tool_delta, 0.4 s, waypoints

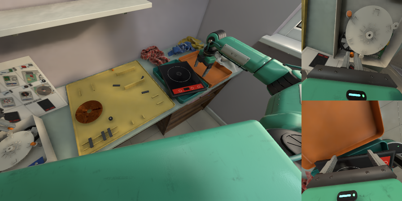R 349 475 575, 0 100 0, 26 0 -96, 100. L -657 456 153, 1 100 0, -71 0 -70, 14. Base. Camera 1362, 0 83 55, 100 0 0

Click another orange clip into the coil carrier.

R500500501 L474548521499499497486 B500500500
